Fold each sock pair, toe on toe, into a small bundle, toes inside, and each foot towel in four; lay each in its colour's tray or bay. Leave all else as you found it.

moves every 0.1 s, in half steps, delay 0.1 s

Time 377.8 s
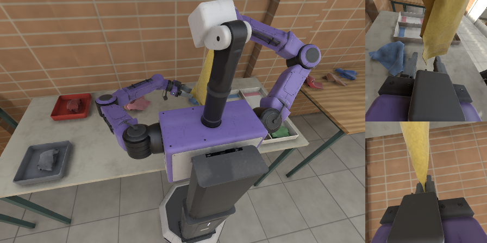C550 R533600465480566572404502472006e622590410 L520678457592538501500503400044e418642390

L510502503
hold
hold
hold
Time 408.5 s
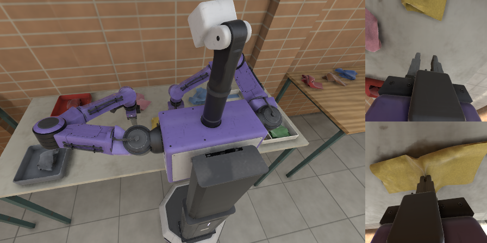C550 R494709435498600499598502518004e563607428 L434696413496600509516509402030e392625339

R500432496
R499432498e518466491
R499432498e520470492
R502432499e520472492
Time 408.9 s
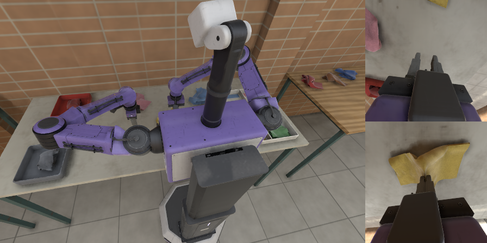C550 R494697434498600499598502518004e566600427 L434696413496600509516509402030e392625339

R504432500e521470489
R506434500e519470488
R506438498e519472488
R504440498e516474487
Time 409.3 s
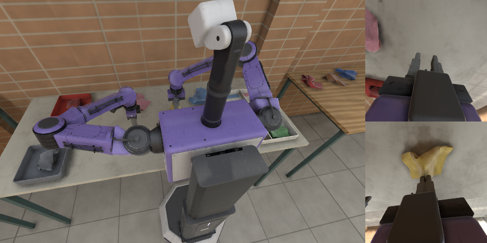C550 R495684434498600499598502518004e570594424 L434696413496600509516509402030e392625339

R504446500e513478488
R503450501e511480489
R501456502e509482490
R503462501500502500500e507484491
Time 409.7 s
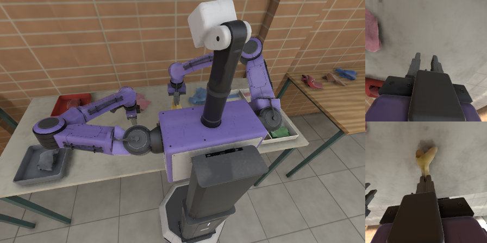C550 R495676434498600499598502518004e572591423 L434696413496600509516509402030e392625339

R510466498500510500500e513482490
R524468495500520500500
R543468493500526500500
R559470495500528500500
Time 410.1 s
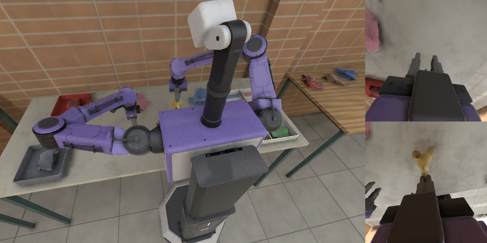C550 R498670434498600499599502511004e575587421 L434696413496600509516509402030e392625339

R567474494499530498500
R567480494499530498500e556476479
R556484494499530498500
R543486493499528498500
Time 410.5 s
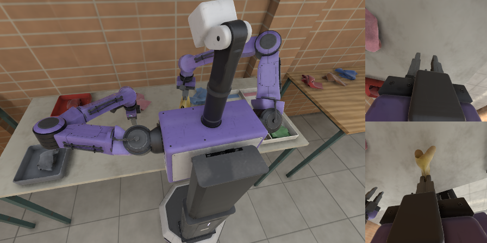C550 R509665433498600500600502493004e584581417 L434696413496600509516509402030e392625339

R524492496499520498500
hold
hold
R500500500
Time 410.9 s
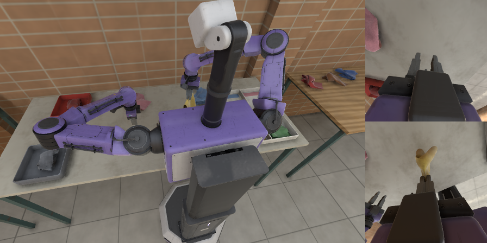C550 R513664432498600500598502483004e589579414 L434696413496600509516509402030e392625339

hold
R502498499
hold
hold
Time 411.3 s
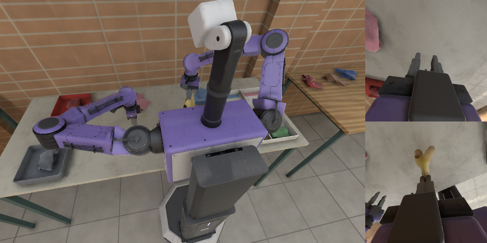C550 R513664432498600500598502482004e589579414 L434696413496600509516509402030e392625339

R500500500
hold
hold
hold
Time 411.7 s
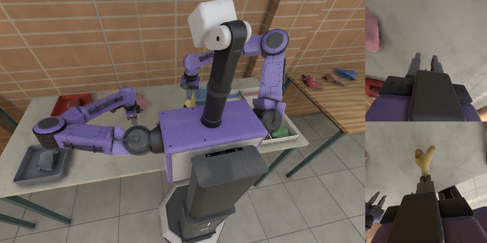C550 R513664432498600500598502482004e589579414 L434696413496600509516509402030e392625339

hold
hold
hold
hold
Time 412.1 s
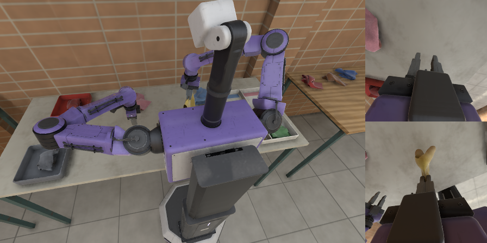C550 R513664432498600500598502482004e589579414 L434696413496600509516509402030e392625339

hold
hold
hold
hold
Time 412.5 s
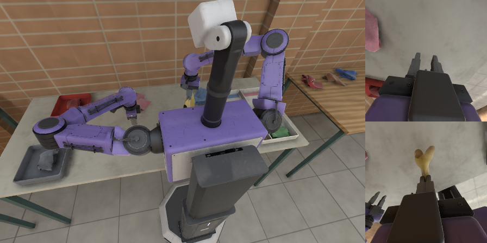C550 R513664432498600500598502483004e589579414 L434696413496600509516509402030e392625339

hold
B495500500
B483500500
B468500500
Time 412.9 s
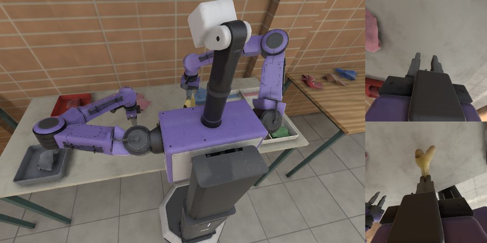C550 R513664432498600499598501482004e589579413 L435697413496600508516509402030e392625339

B455500500
B447500501
B445500501
B451500500
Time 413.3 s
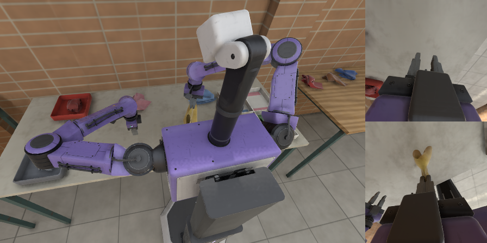C550 R519664408498600500598502483004e594579391 L440696389496600509516510402030e397625316

B462500500
B476500500
hold
hold
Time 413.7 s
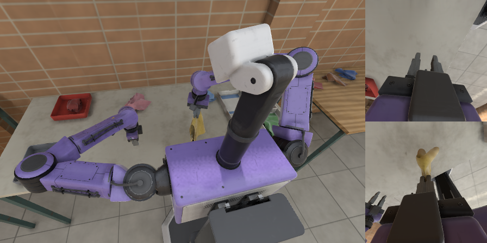C550 R521664397498600500598502483004e597579380 L442696378496599509516510402030e400625305

hold
hold
hold
hold
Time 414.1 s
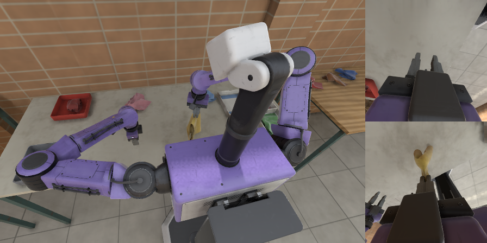C550 R521664399498600499598501483004e597579380 L442696379496600509516509402030e400625305

hold
hold
hold
hold
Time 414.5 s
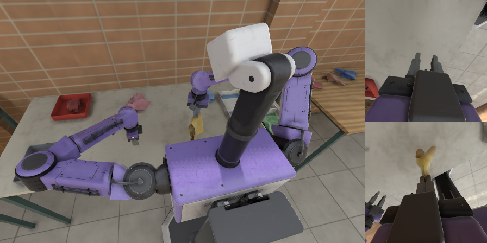C550 R521664398498600500598502483004e597579380 L442696379496600509516509402030e400625305

Re508514514
Re521540535
R500500500e529564551
Re531576554
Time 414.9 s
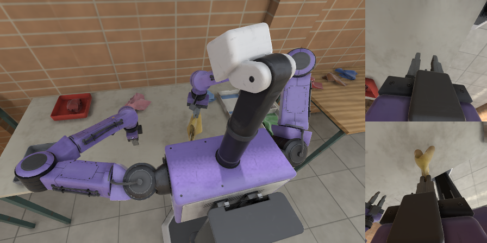C550 R521664398498600500598501483004e598581382 L442696379496600509516509402030e400625305

Re528582551
Re522584547
Re517588543
Re512588539
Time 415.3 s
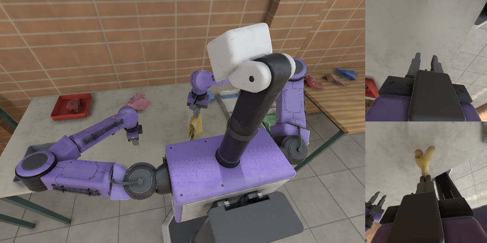C550 R521664398498600500598502483004e604599393 L442696379496600509516509402030e400625305

R509500501500504500500e513574527
R527500502497512499500e527536508
R548498502497520499500e544508493
R563496500497526497500e558492483
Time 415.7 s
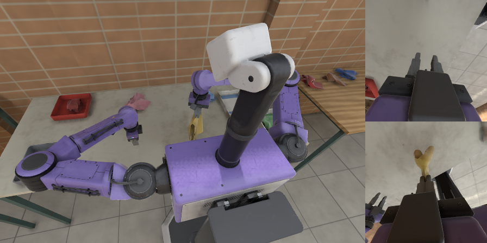C550 R523664399498600499598501479004e606608396 L442696379496600509516509402030e400625305

R573494498497528497500e564494478
R580492500494528496500e568494472
R584492500494528496500e575498467
R589494500495526498500e579502461
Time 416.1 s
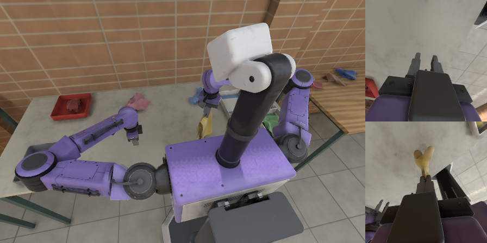C550 R536663399499600497593500463004e617607393 L442696379496600509516509402030e400625305

R594496498497526497500e581508456
R599498498497528497500e583514451
R601498498496528495500e582520447
R602498497494528496500
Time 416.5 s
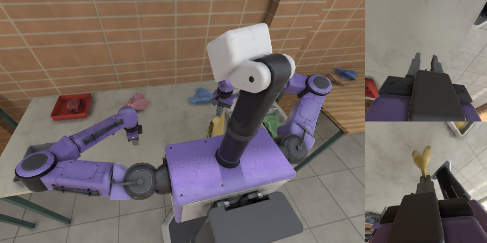C550 R553662399499600495585498448004e632608385 L442696379496600509516509402030e400625305

R604498496494528496500
R604496496494528496500
R601498493496526495500
R595500494496526495500
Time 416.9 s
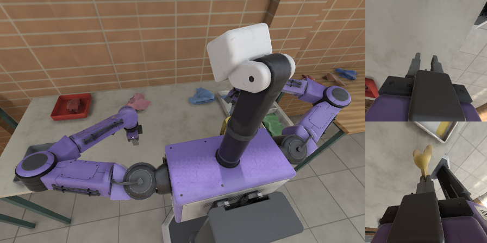C550 R573662398500600492574495433004e649614371 L442696379496600509516509402030e400625305

R590504493496528495500
R589504491496530495500
R592504488495532493500
R595502485495534493500
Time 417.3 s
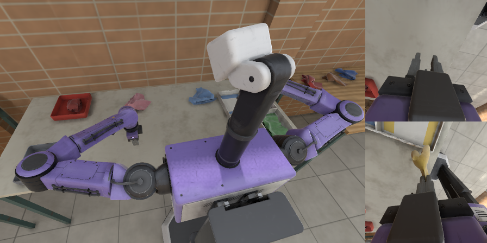C550 R587662397500600490563492423004e656620362 L442696379496600509516509402030e400625305

R586502484495532493500
R566502486496524495500e517538452
R546502490498516496500e510522468
R532502493498510496500
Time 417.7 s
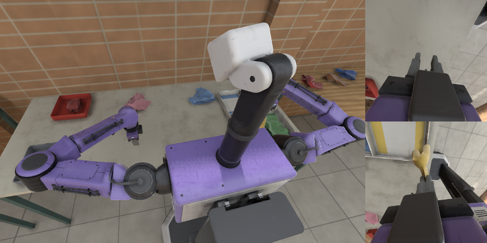C550 R601663394501599488549489413004e662630350 L442696379496600509516509402030e400625305

R528502495498508496500
R528502495498508496500
R527502493499510498500
R529502492499510498500
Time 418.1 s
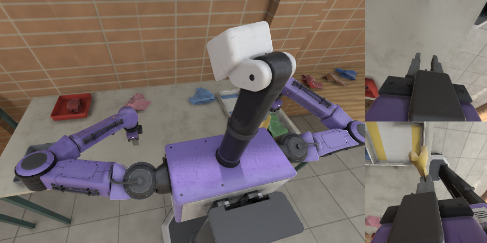C550 R606663393502599487544488411004e663631345 L442696379496600509516509402030e400625305

R540502492498516496500
R553504491496524495500
R556506488496532495500
R549508487497532493500
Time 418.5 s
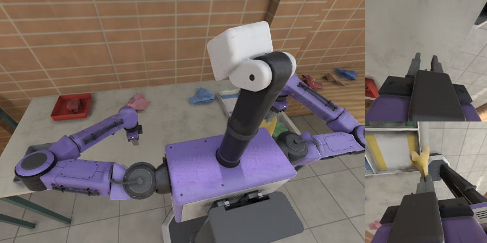C550 R613664391502599485533486407004e664630339 L442696379496600509516509402030e400625305

R535512490498524494500e500468463
R519518494e500474474
R510526498e501492482
R506532500e501498487
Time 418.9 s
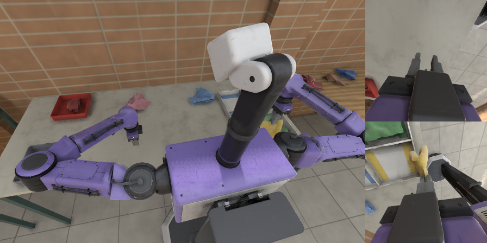C550 R619666390503599484521484404004e665625332 L442696379496600509516509402030e400625305

R506530500e502502488
R506526498e501502491
hold
R499508498
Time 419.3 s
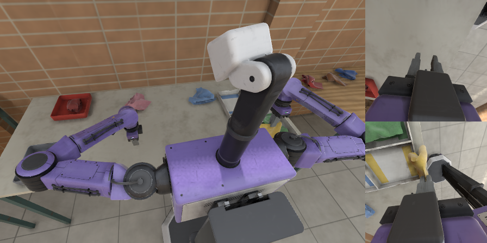C550 R620672390502599484521484404004e665625330 L442696379496600509516509402030e400625305

hold
hold
hold
hold
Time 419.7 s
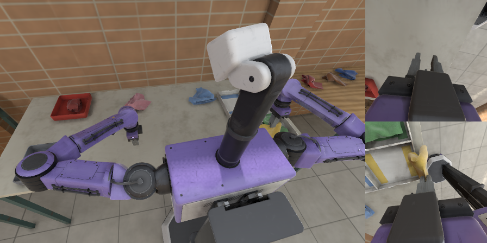C550 R620672390502599484521484404004e665625330 L442696379496600509516509402030e400625305

hold
hold
hold
hold
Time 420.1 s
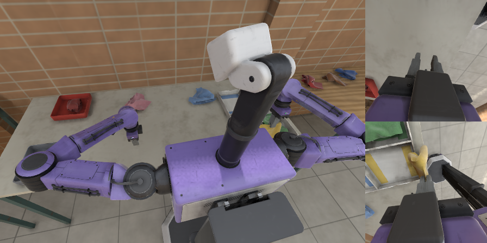C550 R620672389502599484521484404004e665625330 L442696379496600509516509402030e400625305

hold
hold
R498506512497502499500
R497512523496502500500
R494520533493500499500
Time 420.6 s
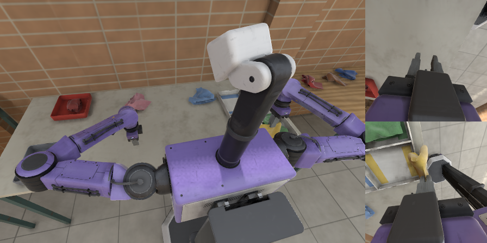C550 R620672390503599483520483404004e665625330 L442696379496600509516509402030e400625305

R493524540493500499500
R490524543492500497500
R489524546493500499500
R489524546493500499500
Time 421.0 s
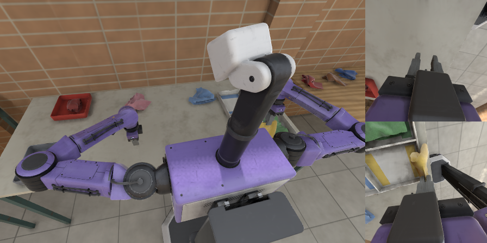C550 R619676397504597478520478405004e664627340 L442696379496600509516509402030e400625305

R490526545493500499500
R492530544492500497500
R493534542490500497500
R491538542490500497500
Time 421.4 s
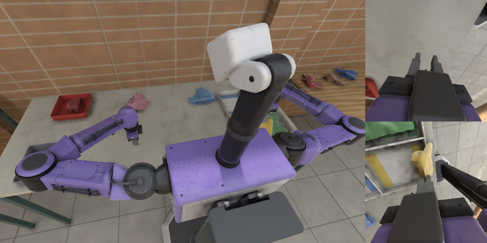C550 R617681405505596473520473406004e662630350 L442696379496600509516509402030e400625305

R491542542491500499500
R491544542493500499500
R494544544492500497500
R493544542492500497500
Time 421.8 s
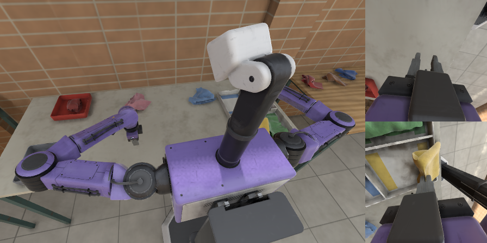C550 R616689413506594467520467408004e658633360 L442696379496600509516509402030e400625305

R491544541490500497500
R490542539491500499500
R490542539491500499500
R492540538492500497500
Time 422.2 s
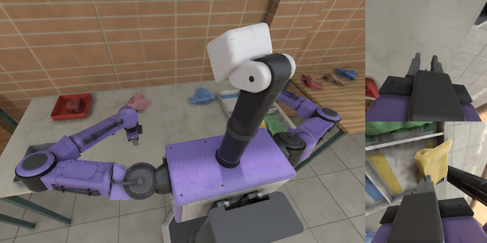C550 R614697421507592461519460410004e651638371 L442696379496600509516509402030e400625305

R492540538492500497500
R492540538492500497500e460512545
R493540535491500499500e458506545
R494536533491500499500
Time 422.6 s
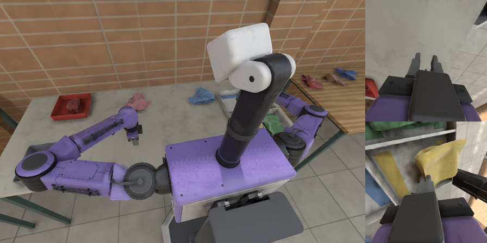C550 R612705428508589455519455413004e644640379 L442696379496600509516509402030e400625305

R494534528493500499500
R496532528492500497500
R497532525492500497500
R496532528493500499500
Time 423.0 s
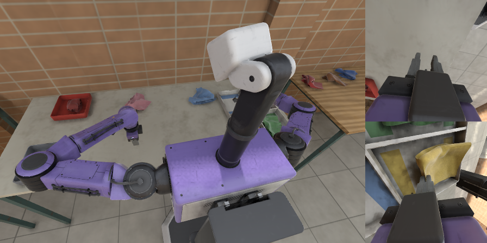C550 R612710432509587451518450415004e638642384 L442696379496600509516509402030e400625305

R494530528495500498500
R494530528495500498500
R495526524495500498500
R494520518495500498500
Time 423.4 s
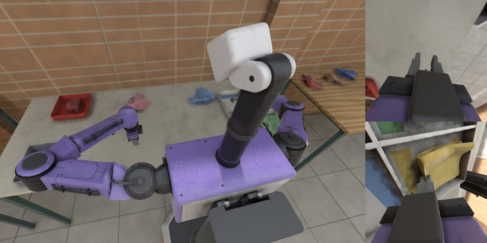C550 R611715437510584447517446417004e630645389 L442696379496600509516509402030e400625305

R496514510495500498500
hold
hold
hold
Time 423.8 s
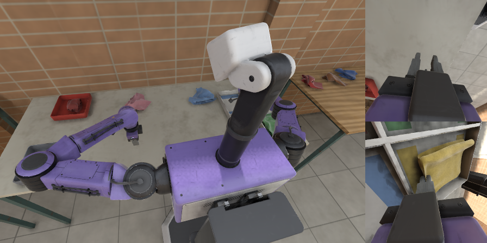C550 R610718439510583445517444419004e624647392 L442696379496600509516509402030e400625305

hold
R502502504
R500502504498500501500
R500504504
R500502504500500500514
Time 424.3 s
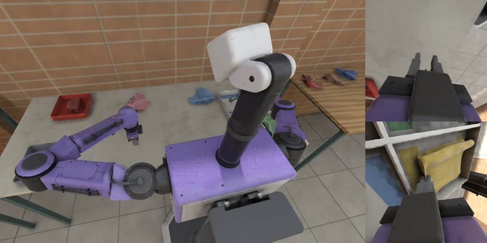C550 R610718439510583445517444419004e623647392 L442696379496600509516509402030e400625305

R499502503500500500504
R501500502
hold
R500500500500500500505
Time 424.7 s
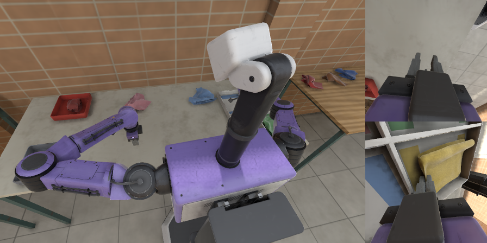C550 R610718440510583444517444419006e622647393 L442696379496600509516509402030e400625305

R500498500
hold
hold
R500500500500500500506
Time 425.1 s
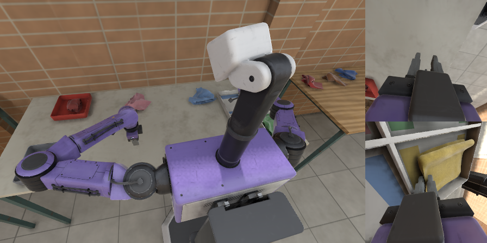C550 R610718440510583444517444419011e622647393 L442696379496600509516509402030e400625305

R500498500
R499496498
R498490501504500500500
R498484505510500503500
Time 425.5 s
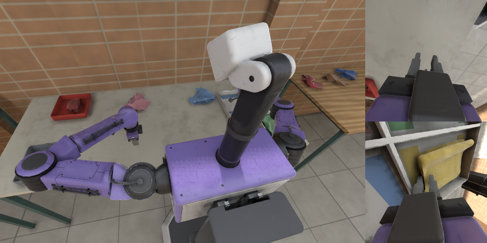C550 R610717440510583445517444419017e623647393 L442696379496600509516509402030e400625305

R496476512512500504500
R497470514512500504503
R497466514512500504500
R499462513514498503506
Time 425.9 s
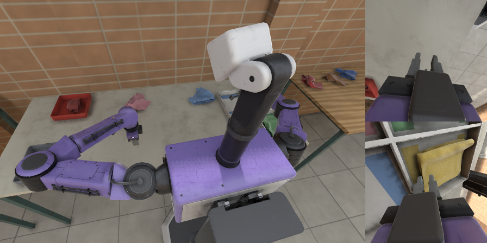C550 R609713442509586451518450415020e626645392 L442696379496600509516509402030e400625305

R496460506513490505500
R492458497512480508503e535486481
R487456488511472511500
R484454483512470513503
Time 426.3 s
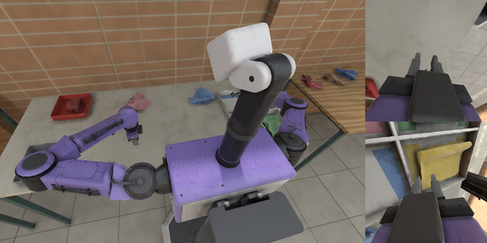C550 R609706442509590458526457413026e631641389 L442696379496600509516509402030e400625305

R477450477510470513500
R473450470510470513503
R467448468510468513500
R466446469510468513503
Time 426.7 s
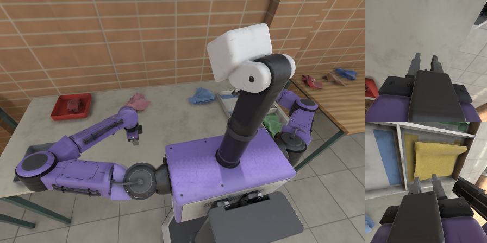C550 R605698438509594467545466417032e638638385 L442696379496600509516509402030e400625305

R466446469510470513500e524488479
R466446469509470511503e523492477
R467450468509470511500
R467454468510470513503
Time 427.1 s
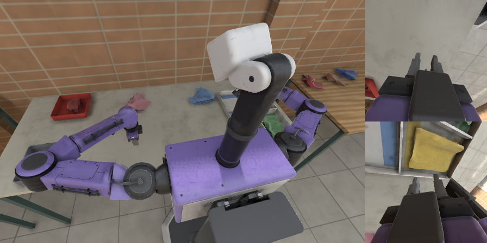C550 R599688433507596475562476426038e643635380 L442696379496600509516509402030e400625305

R471462471510470513500
R473468476510470513503
R480478482512468513500
R487486488509472511500
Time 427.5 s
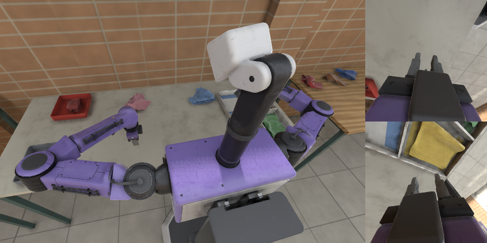C550 R593682428504598482577486437044e647634377 L442696379496600509516509402030e400625305

R493494494506480508500
hold
hold
R499500498
